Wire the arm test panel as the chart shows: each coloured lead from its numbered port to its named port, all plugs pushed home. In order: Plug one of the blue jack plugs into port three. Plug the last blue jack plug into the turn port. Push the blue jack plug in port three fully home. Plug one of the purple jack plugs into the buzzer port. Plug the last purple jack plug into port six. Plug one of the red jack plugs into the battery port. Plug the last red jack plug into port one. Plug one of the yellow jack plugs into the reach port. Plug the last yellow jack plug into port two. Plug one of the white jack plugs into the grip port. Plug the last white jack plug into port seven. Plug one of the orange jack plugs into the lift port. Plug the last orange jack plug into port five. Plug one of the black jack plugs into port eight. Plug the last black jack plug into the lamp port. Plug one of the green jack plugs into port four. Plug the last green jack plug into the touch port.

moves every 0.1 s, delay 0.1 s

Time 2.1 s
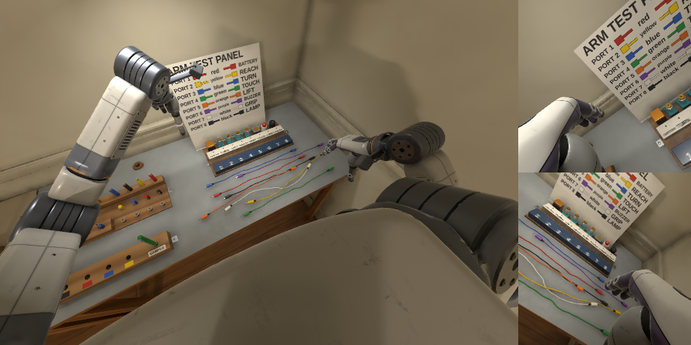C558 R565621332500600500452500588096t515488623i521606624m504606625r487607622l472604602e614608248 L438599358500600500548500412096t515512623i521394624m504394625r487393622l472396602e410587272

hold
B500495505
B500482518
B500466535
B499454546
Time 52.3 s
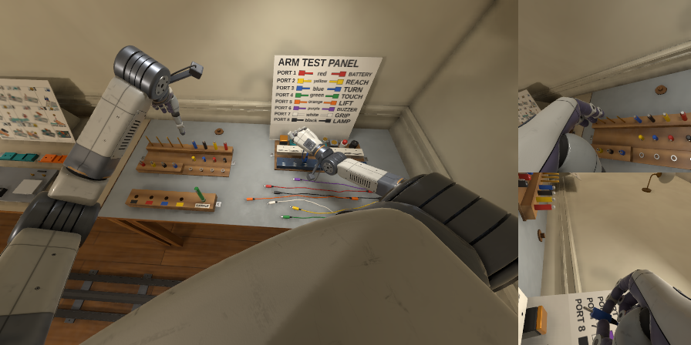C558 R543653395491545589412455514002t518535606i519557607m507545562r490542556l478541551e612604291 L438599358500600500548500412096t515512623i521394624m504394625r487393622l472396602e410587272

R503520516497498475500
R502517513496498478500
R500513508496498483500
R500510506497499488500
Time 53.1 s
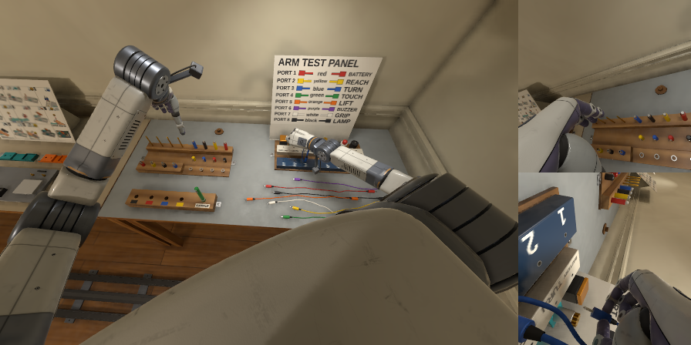C558 R544662402508550586401496511002t518535606i519557607m507545562r490542556l478541551e607606296 L438599358500600500548500412096t515512623i521394624m504394625r487393622l472396602e410587272

hold
hold
hold
hold
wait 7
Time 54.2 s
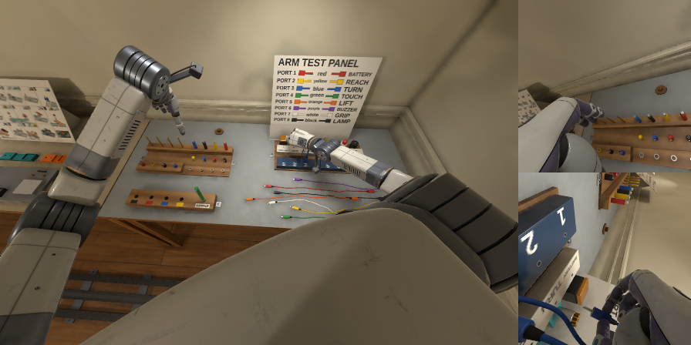C558 R544662402508550586401496511002t518535606i519557607m507545562r490542556l478541551e607606296 L438599358500600500548500412096t515512623i521394624m504394625r487393622l472396602e410587272

hold
hold
hold
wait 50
R500504502503500499500
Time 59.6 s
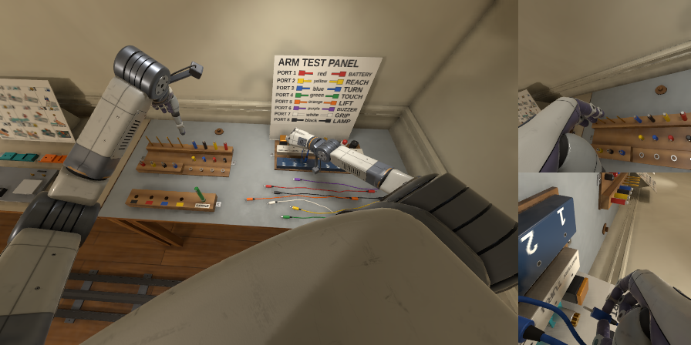C558 R544662402508550586401496511002t518535606i519557607m507545562r490542556l478541551e607606296 L438599358500600500548500412096t515512623i521394624m504394625r487393622l472396602e410587272

R501509503506500499500
R501515504507500498500
R500517504507500498500
R500516503505500499500
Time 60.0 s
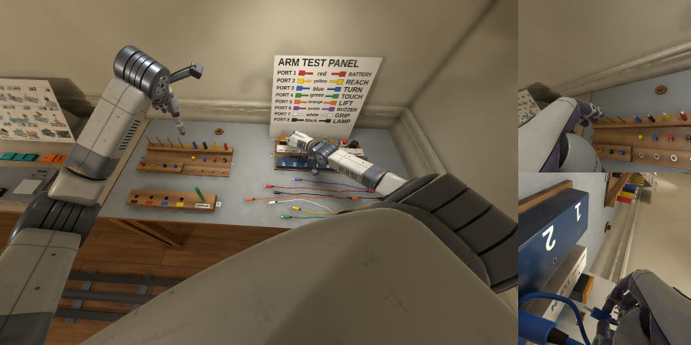C558 R545667404509542590401497511002t518535606i519557607m507545562r490542556l478541551e604610296 L438599358500600500548500412096t515512623i521394624m504394625r487393622l472396602e410587272

R500512502
R500509501
R500508500
R500506500
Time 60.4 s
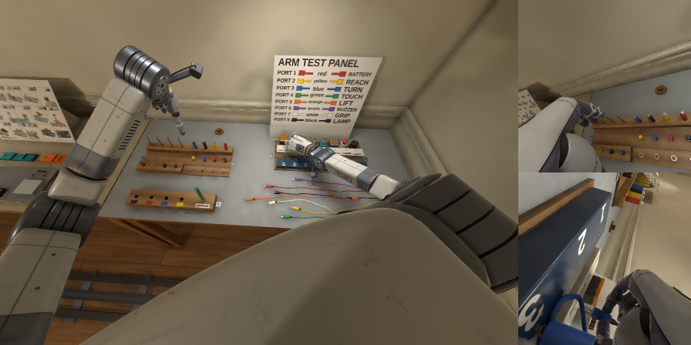C558 R545671404509540591401497511002t518535606i519557607m507545562r490542556l478541551e601611297 L438599358500600500548500412096t515512623i521394624m504394625r487393622l472396602e410587272

R500505500
R500504498
R500504495
R500504493
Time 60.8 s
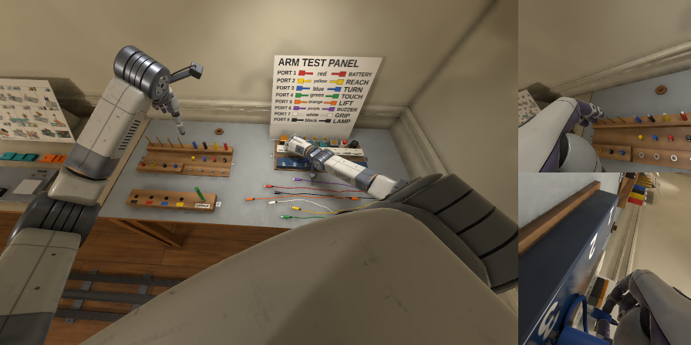C558 R545673404509540591401496511002t517535606i519557607m507545562r490542556l478541551e601612296 L438599358500600500548500412096t515512623i521394624m504394625r487393622l472396602e410587272

R500503494
R500503496
hold
hold
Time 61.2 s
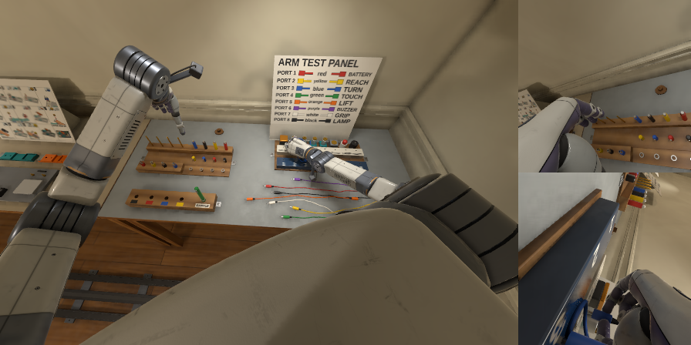C558 R545673402509540591401496511002t517535606i519557607m507545562r490542556l478541551e601613295 L438599358500600500548500412096t515512623i521394624m504394625r487393622l472396602e410587272

hold
Rt502511494i502489494m500500501
R501503499t503519489i504482489m500500502r500500501
R501504500t503522487i504480486m500500501r500501500
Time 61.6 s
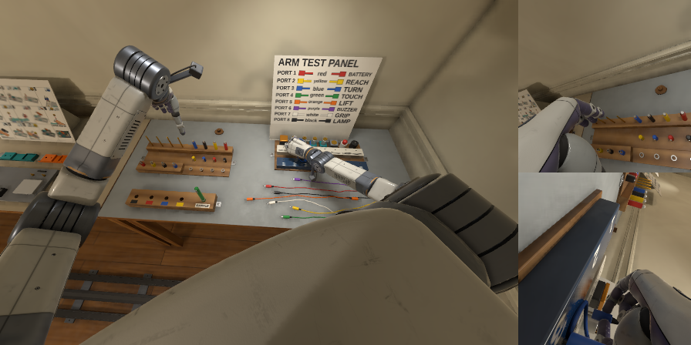C558 R545673402509540591401496511001t517535606i518557608m507545563r490542557l478541551e601613295 L438599358500600500548500412096t515512623i521394624m504394625r487393622l472396602e410587272

R501505500i505479485
R500507500t504522486m500500499
R500508499r500500499
R500510499
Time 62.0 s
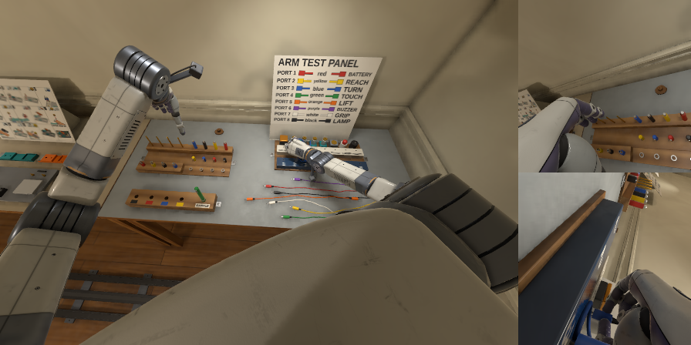C558 R545675402508540591401496511000t517536606i518557608m507545563r490543557l478541551e600613296 L438599358500600500548500412096t515512623i521394624m504394625r487393622l472396602e410587273

R500512499
R500513500
R501512500
hold
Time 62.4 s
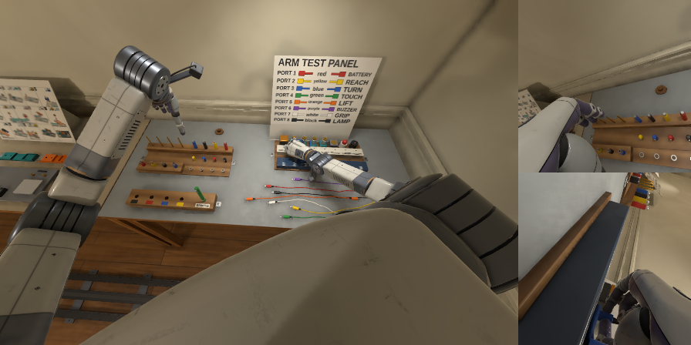C558 R545676403508539592401496511000t516536606i518557608m507545563r490543556l478541551e599613297 L438599358500600500548500412096t515512623i521394624m504394625r487393622l472396602e410587273

hold
R501509500
R501506499
R501503499
R501500500
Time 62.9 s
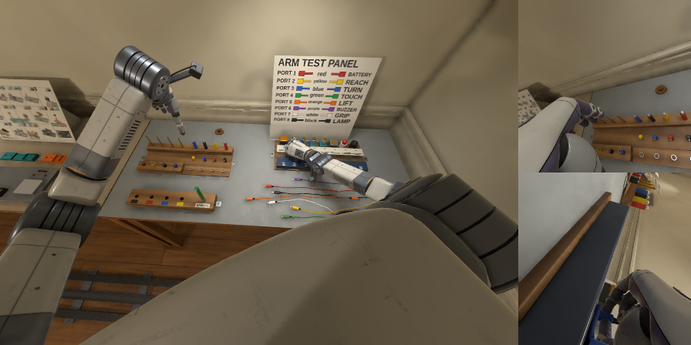C558 R545676403508540591401496511000t516536606i518557608m507545563r490543556l478541551e600613297 L438599358500600500548500412096t515512623i521394624m504394625r487393622l472396602e410587273

R501499500
hold
hold
Rt504520487i505480486l500500499
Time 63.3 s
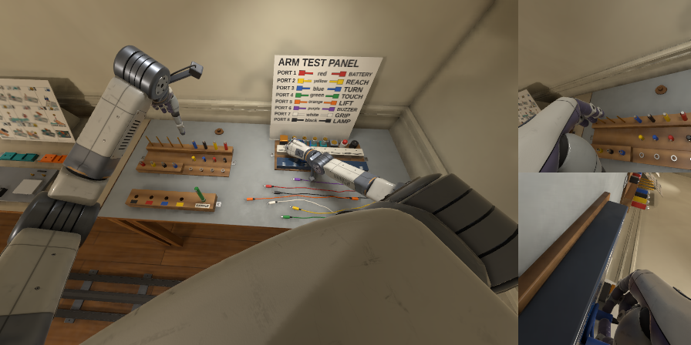C558 R545676402509540591401497511000t517536606i518557608m507545563r490543556l478541551e600613296 L438599358500600500548500412096t515512623i521394624m504394625r487393622l472396602e410587272

Rt503514492i503486491m500500502r500500502l500500501
Rt502503499i501498497m500499507r500498506l501497503
Rt501494500i499507499m499500508l501498505
Rt500492502i499509500r500498507
Rt500491502i499508500m500500505l500500503
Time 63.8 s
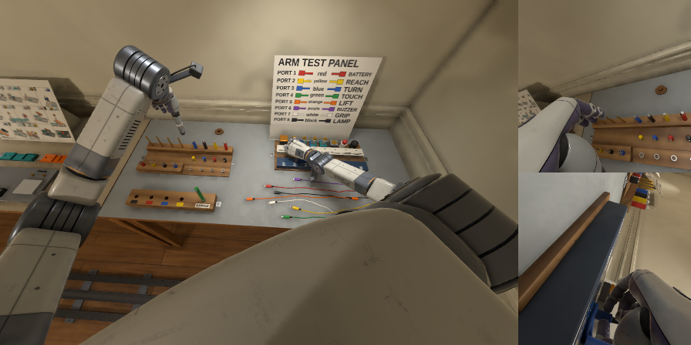C558 R545676402509540591401497511008t518531606i518563607m506544571r490540563l479539556e600613296 L438599358500600500548500412096t515512623i521394624m504394625r487393622l472396602e410587272

Rt500496500i500503500r500500502
Rt500499499m500500502r500500501l500500502
Rt500501499i500499500m500500501
Rl501500502
R500500499
R499499495
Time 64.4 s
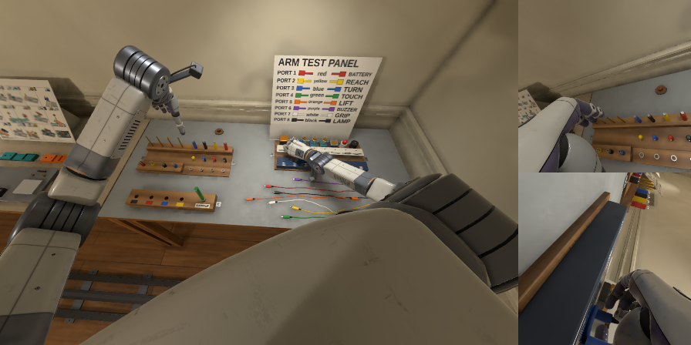C558 R545676402509540591401497511012t517528606i518566607m506544574r490540566l479539559e600613296 L438599358500600500548500412096t515512623i521394624m504394625r487393622l472396602e410587272

R499498490
R499495484
R498491480
R498484475498500500500
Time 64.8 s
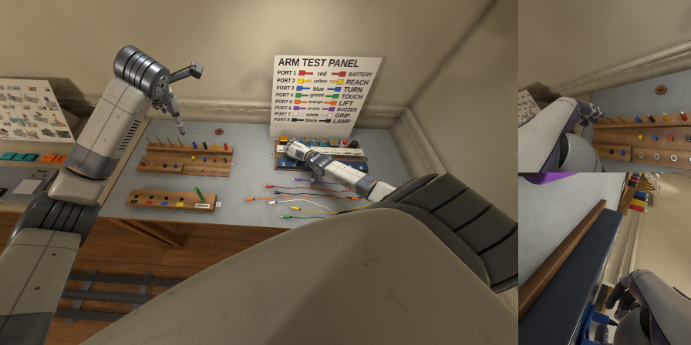C558 R545675399509540591401497511012t517528606i518566607m506544574r490540566l479539559e602614292 L438599358500600500548500412096t515512623i521394624m504394625r487393622l472396602e410587272

R498479472495500501500
R499477470492500501500
R500479468490500501500
R504485467489500501500e512495471
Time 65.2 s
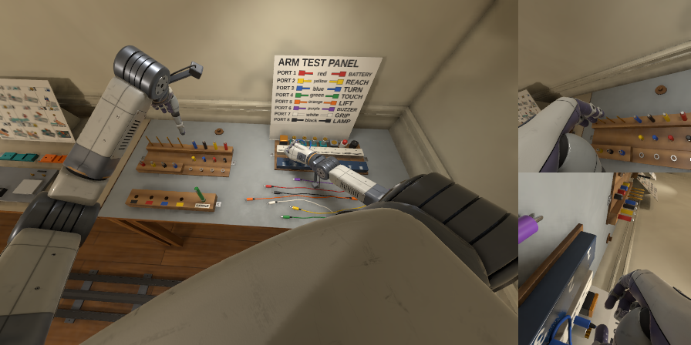C558 R544667386508547588401497511012t517528606i518566607m506544574r490540566l479539559e608614277 L438599358500600500548500412096t515512623i521394624m504394625r487393622l472396602e410587272

R508493468489501501500e513491475
R512501474490500501500e516486486
R514506481490500501500e518481498
R513509488491500501500
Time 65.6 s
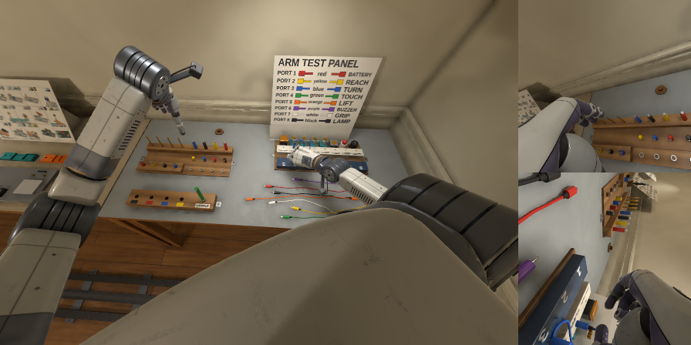C558 R548665374508560580401497512012t517528606i518566607m506544574r490540566l479539559e614609271 L438599358500600500548500412096t515512623i521394624m504394625r487393622l472396602e410587273

R510508493493501501500
R506506497496500501500
R502502499498500500500
R500500500499500500500
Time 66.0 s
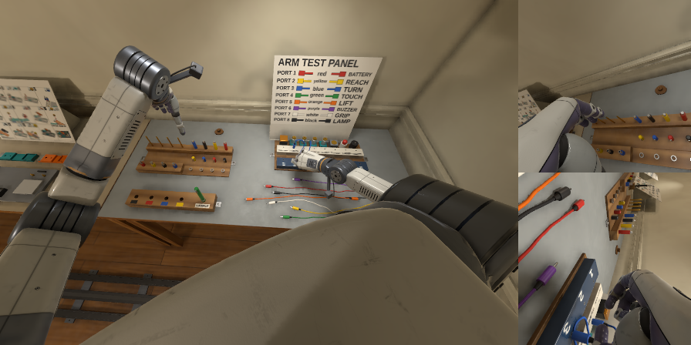C558 R551668371507566575401497512012t517528606i518566607m506544574r490540566l479539559e617605273 L438599358500600500548500412096t515512623i521394624m504394625r487393622l472396602e410587272

hold
hold
R499500501500504500500
R498501501501508500500
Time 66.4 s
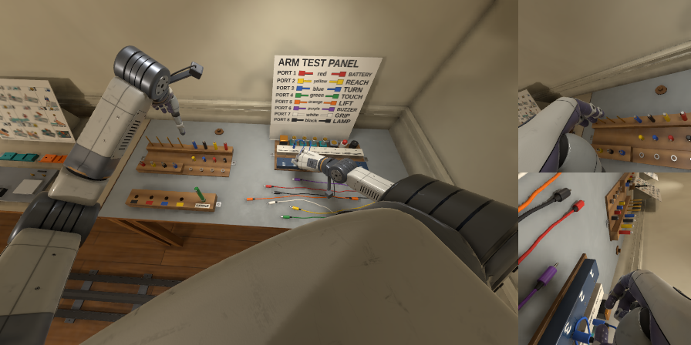C558 R551668371508567574401498513012t517528606i518566607m506544574r490540566l479539559e616606272 L438599358500600500548500412096t515512623i521394624m504394625r487393622l472396602e410587272

R496502501501513500500
R496502502501517499500
R497503504501519499500
R498504505501519499500
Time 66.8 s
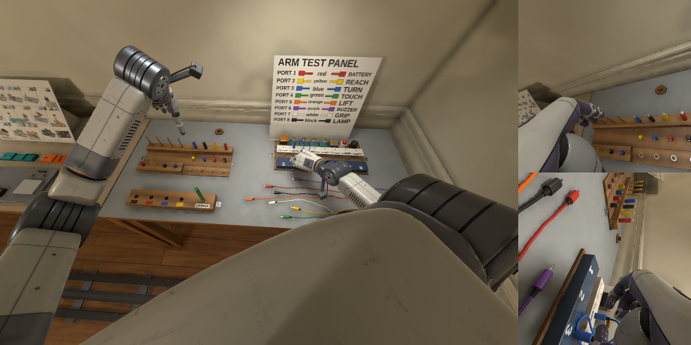C558 R550669372522566572405497531012t517528606i518566607m506544574r490540566l479539559e597624259 L438599358500600500548500412096t515512623i521394624m504394625r487393622l472396602e409587272

R498505506501519500500
R498505506501519500500e435525487
R499504506501519499500e441518493
R500504506501519499500e446513498
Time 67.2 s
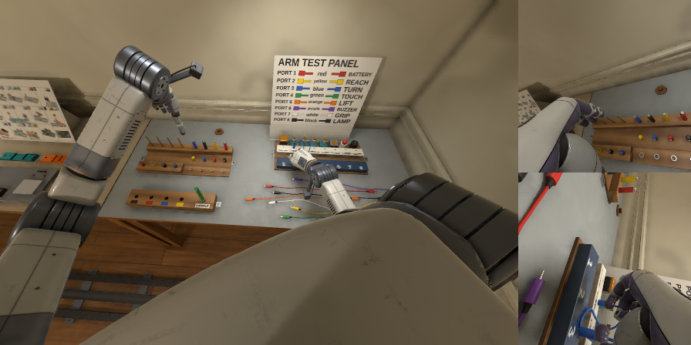C558 R550670374539565565416497554012t517528606i518566607m506544574r490540566l479539559e572634253 L438599358500600500548500412096t515512623i521394624m504394625r487393622l472396602e410587272

R500504506501519499500e448509501
R500504506501518499500e451506503
R500504505500515499500e461503505
R500503505500512499500e474502506
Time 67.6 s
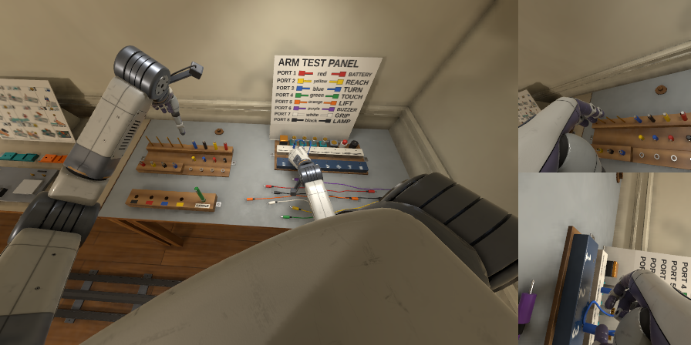C558 R551672376555564554432497573012t517528606i518566607m506544574r490540566l479539559e554637253 L438599358500600500548500412096t515512623i521394624m504394625r487393622l472396602e410587272

R500502504500507500500e489501505
Re500501503
hold
hold
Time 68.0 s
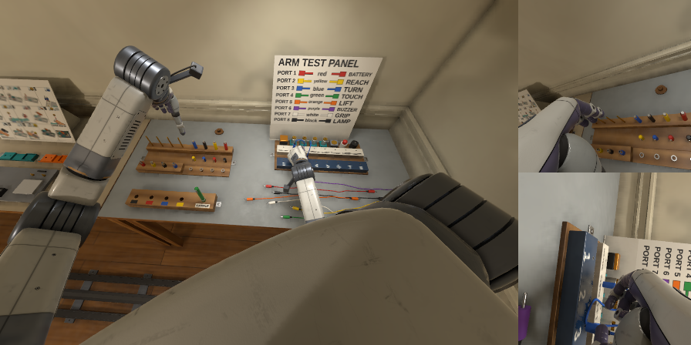C558 R551673377559564549438497579012t517528606i518566607m506544574r490540566l479539559e552637255 L438599358500600500548500412096t515512623i521394624m504394625r487393622l472396602e410587272

hold
hold
R503502502500502500500t500501500i500499500e502500502
R505505503500503500500t501505498i501495498m500500498r500501498l500500499e502500504
R507507504500505500500t500502499i500498499m500500499r500501500l499500500e499500506
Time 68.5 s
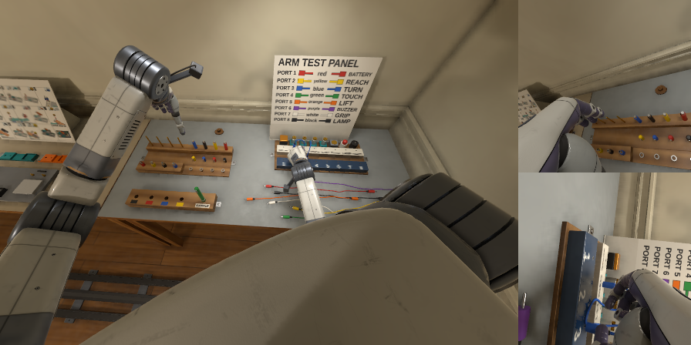C558 R552673377560564548440497580011t517529606i518565607m506544574r490540566l479539559e553637256 L438599358500600500548500412096t515512623i521394624m504394625r487393622l472396602e410587272

R507509504500506500500t501506498i501495498m500500498r500500498l500500498e495500506
R507511504500506500500t500499501i500500501m500500501r500500501l500500501e492500506
R505511503500506500500i500502502e491500505
R503510502500505500500i499503502e493500504
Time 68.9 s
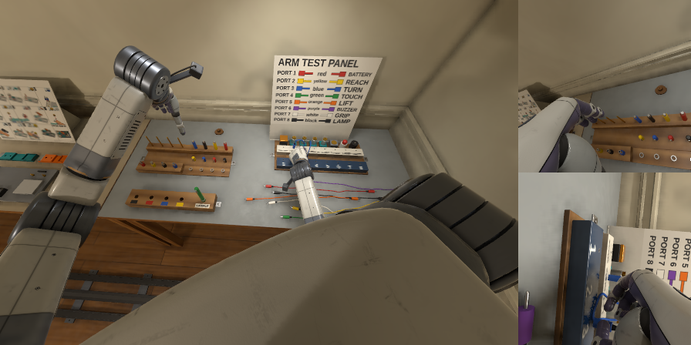C558 R555677379563564543446497584006t518532605i518562607m506544573r490540565l479539559e550637258 L438599358500600500548500412096t515512623i521394624m504394625r487393622l472396602e410587272

R501508500500504500500e496500503
Re498500501
R500502500500501500500
Rt500499501
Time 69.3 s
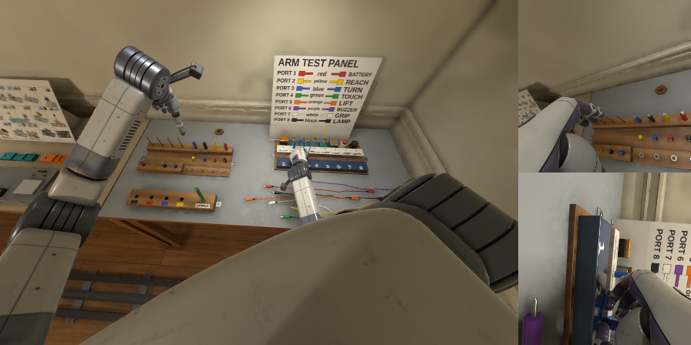C558 R555679379565564540450497586008t517531606i518564608m506544574r490541566l478539560e549637259 L438599358500600500548500412096t515512623i521394624m504394625r487393622l472396602e410587272

R500501500
Rt501499501
Rt501504501i501495500
hold
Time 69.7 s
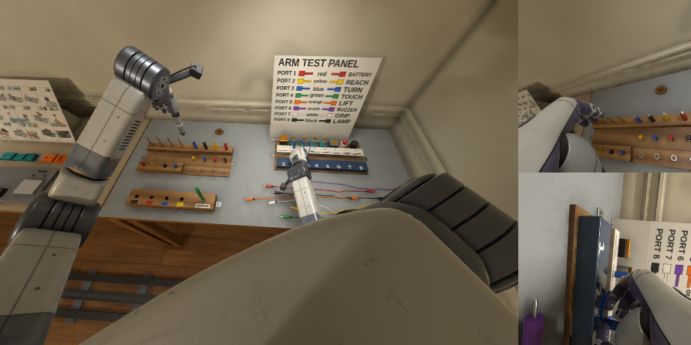C558 R555679379565564540450497587008t517531606i518563608m506544574r490541566l478539560e549637259 L438599358500600500548500412096t515512623i521394624m504394625r487393622l472396602e410587272

Rt501504500i501495500
Ri501495500
Ri500495500
Rt500497500i500494500
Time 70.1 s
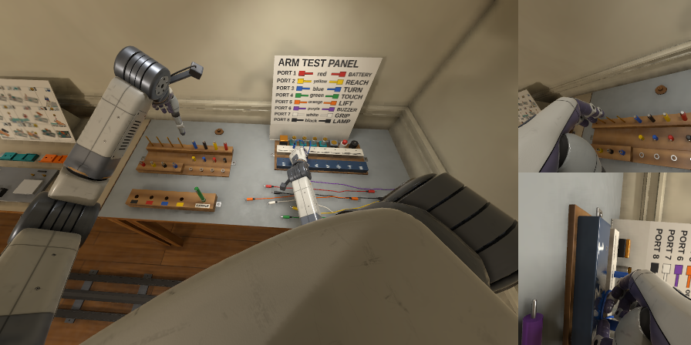C558 R555679379565564540450497586001t518535606i519557608m506544574r490541566l478539560e549637259 L438599358500600500548500412096t515512623i521394624m504394625r487393622l472396602e410587272

Ri500494499
Ri501494499
R500502500i501495499e502500501
R499502503i501495499e505501503
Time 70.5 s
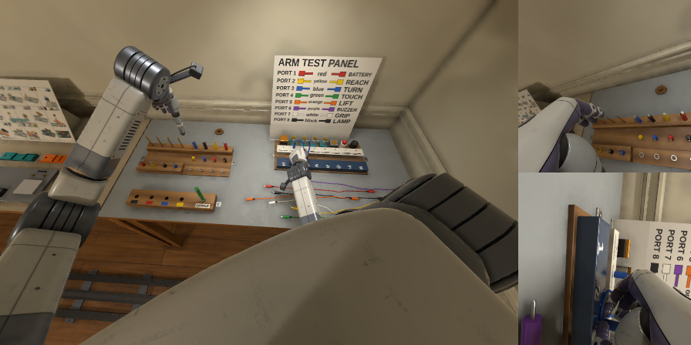C558 R555679379565564540450497586001t517532606i519552608m506544574r490541566l478539560e549637259 L438599358500600500548500412096t515512623i521394624m504394625r487393622l472396602e410587272

R497502505i501495498e506501506
R495502507t501504499l500500499e506500508
R494502508t501507497i501496497m500500497r500500497l501500497e505500509
R494502509t501508498e505500510
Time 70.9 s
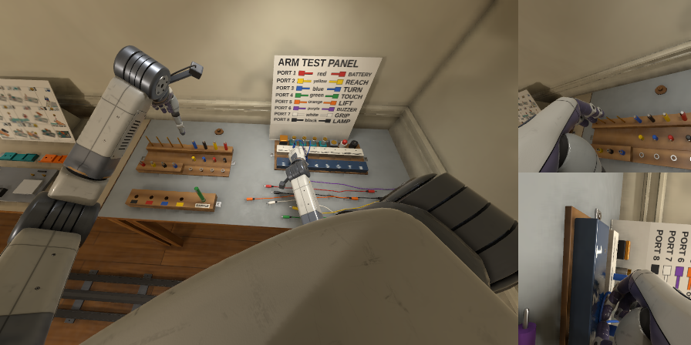C558 R554679382565564540450497587000t517534606i520548606m506544573r490541565l479539558e551637262 L437599358500600500548500412096t515512623i521394624m504394625r487393622l472396602e409587273

R494501509t501507497i501496497m500500497r500500497l501500497e505500510
R494501508500500500500t501508497i500495498m500500497r500500497e506499509
R496502506t501508497i500495497m500500497l500501498e505500507
Rt500509496i499494497m500500497r500501498
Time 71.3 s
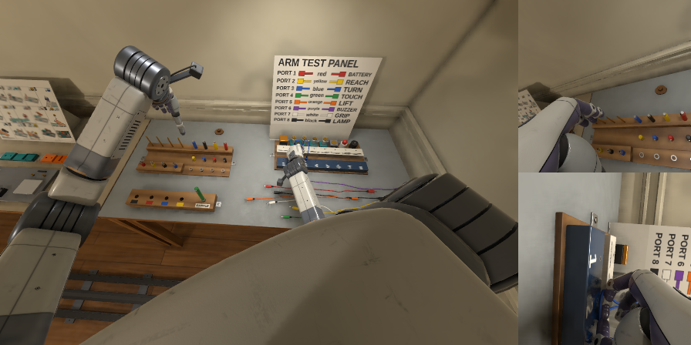C558 R552679384565564540450497587000t517535606i521547606m506544569r491540561l479539555e553637266 L438599358500600500548500412096t515512623i521394624m504394625r487393622l472396602e410587273

Rt501510495i501493495m500500497r499501498l500501498
Rt502511495i502492495m500500497r499501498
Ri502492494r500501498l500501498
R500501501t502512494i502491494m500501498r500501498
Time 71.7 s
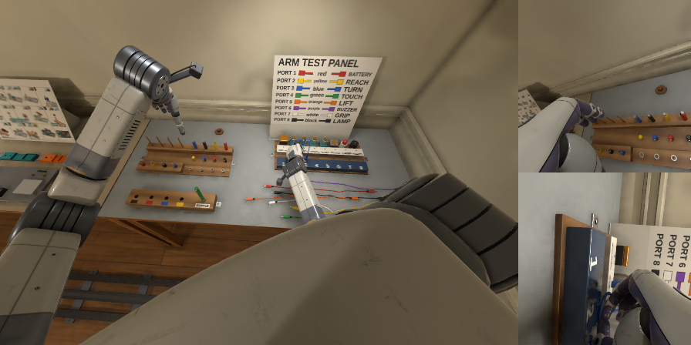C558 R552679384565564540450497587000t517536607i520547606m507544565r490542559l479541553e553637266 L438599358500600500548500412096t515512623i521394624m504394625r487393622l472396602e410587273

R499501503t502513493r500501498e502499503
R497501505m500501498l500501499e504499507
R495501508i502491493r500501498e505499509
R494501509e505499511
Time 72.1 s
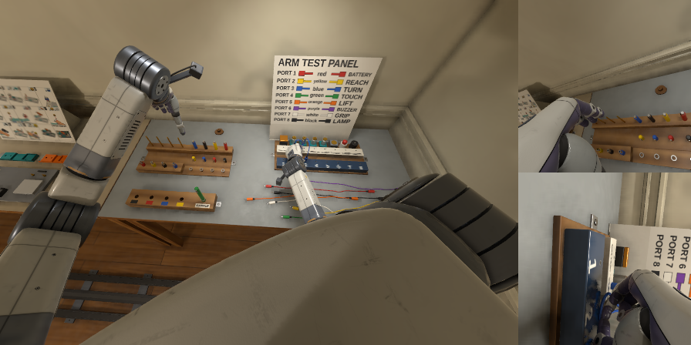C558 R551679386566564540450497587000t517536607i520547607m507545563r490543557l478542552e554637268 L438599358500600500548500412096t515512623i521394624m504394625r487393622l472396602e410587273

R495501509l500500499e505499511
R496501507t502511494i502492494e505499509
R498500504t501508496i501495496e504499505
Rt501506497i501496497
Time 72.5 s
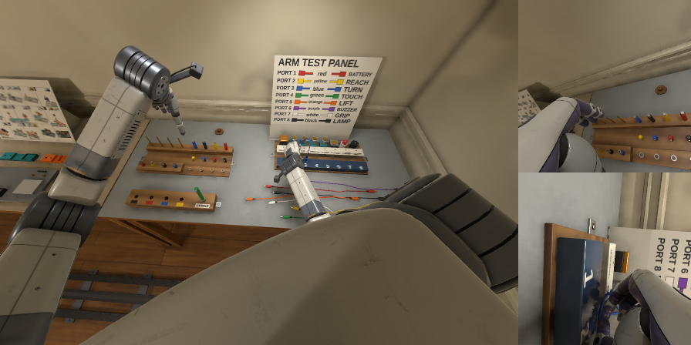C558 R549679388566564540450497587000t517536607i520547607m507545563r490543556l478542551e556637271 L438599358500600500548500412096t515512623i521394624m504394625r487393622l472396602e410587272

hold
Ri501495497
hold
Rt501505497i501497498m500500501r500500501l500500501
Rt500500499i499505500m500500503r500500503l500500503
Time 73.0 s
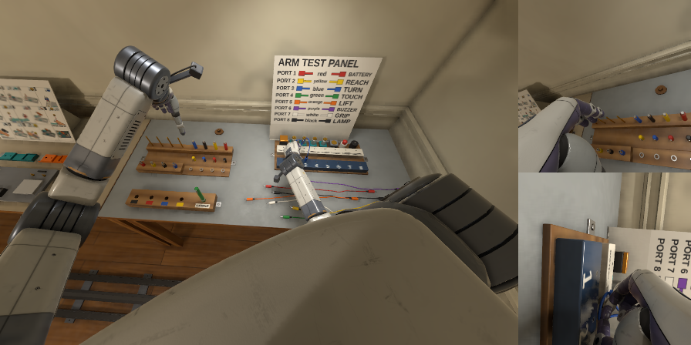C558 R549679388566564540450497587000t517536607i520548607m507545563r490543556l478542551e556637271 L438599358500600500548500412096t515512623i521394624m504394625r487393622l472396602e410587272

Rt500495500i498514501m500499506r500498507l500499505
Rt500492501i497517501m500497509r500497508l501498504
Rm500499508r500498506l501499503
Rt500496499r500499503
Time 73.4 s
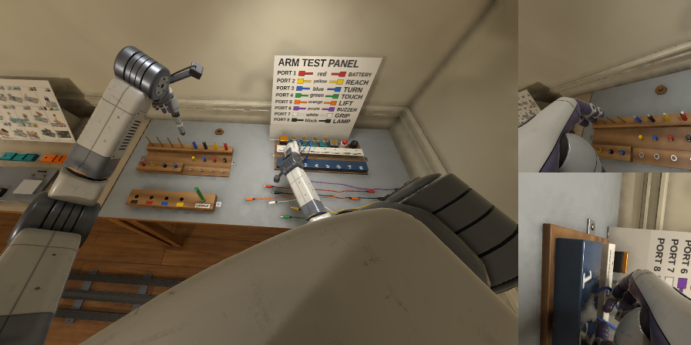C558 R549679388565564540450497587008t517530607i518564608m507543572r490540564l478540556e556637271 L438599358500600500548500412096t515512623i521394624m504394625r487393622l472396602e410587272

Rr500500502l500500502
hold
R499498499
R499496498t501498501l500500501e506500500
R499494497e510499500
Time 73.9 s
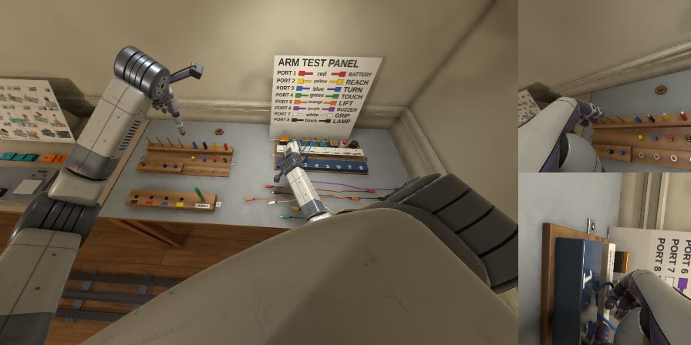C558 R549679388565564540450497587011t517529606i517566608m507544574r490540566l478540558e557637271 L438599358500600500548500412096t515512623i521394624m504394625r487393622l472396602e409587272

R501493497l501499502e513499500
R501491496500498500500t500501500l501499501e519498499
R501490493501494500500e527497495
R501490489501489499500
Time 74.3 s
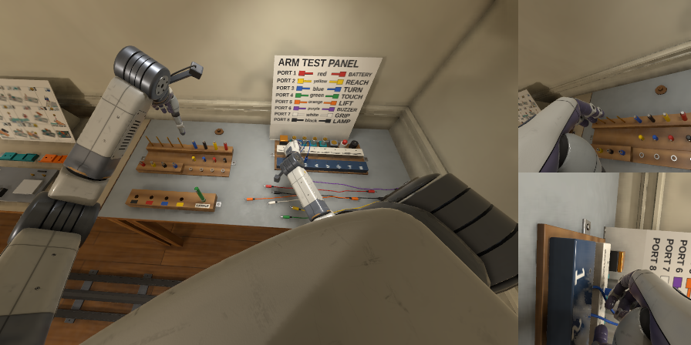C558 R549676387565564541448497586012t518528607i517566608m507544574r490540566l479539560e564636271 L438599358500600500548500412096t515512623i521394624m504394625r487393622l472396602e410587272

R502492486501485499500
R502494485501482499500
R502495485502481499500
R503497485502481499500
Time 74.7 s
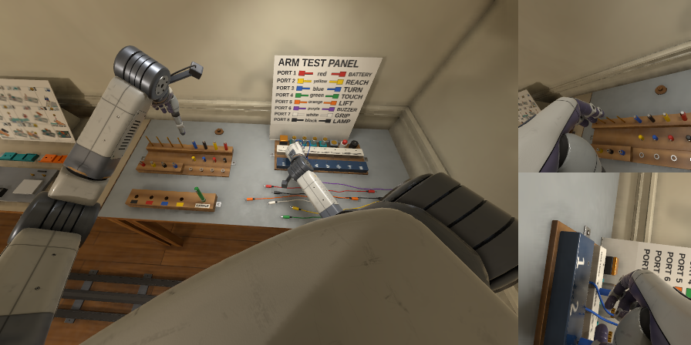C558 R550673382556562555432497573011t518529606i517566608m507544574r490540566l479539559e581632266 L438599358500600500548500412096t515512623i521394624m504394625r487393622l472396602e410587272

R503498485501481500500
R504499485501481500500
R506499485501481499500
R508500486502481499500
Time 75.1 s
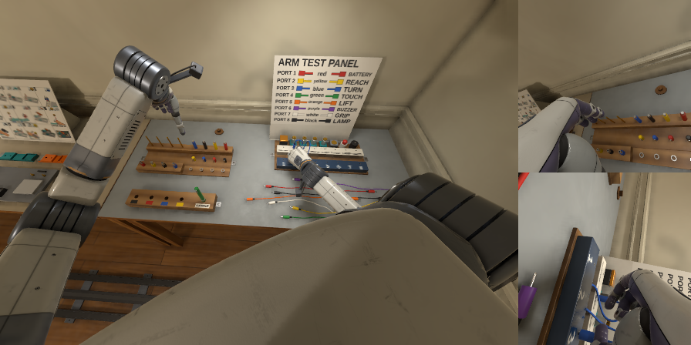C558 R550672376540560569415496553011t518529606i517566608m507544574r490540566l479539559e599623265 L438599358500600500548500412096t515512623i521394624m504394625r487393622l472396602e410587272

R510501488502482499500
R510503490501482500500
R511503494501481500500
R510503497501482499500
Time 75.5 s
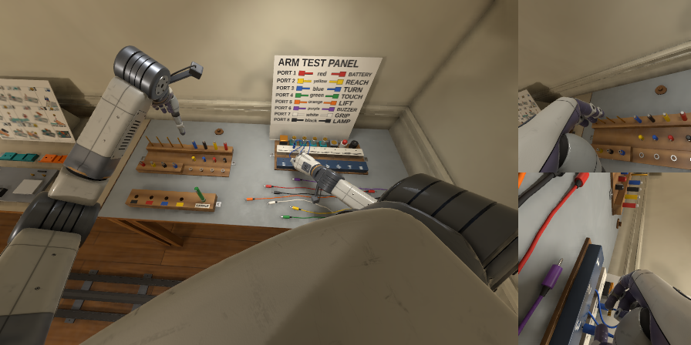C558 R553672372522558578405496530011t518529606i517566608m507544574r490540566l479539559e612611268 L438599358500600500548500412096t515512623i521394624m504394625r487393622l472396602e410587272

R508503500501486499500
R504502501501491500500
R502501501
hold
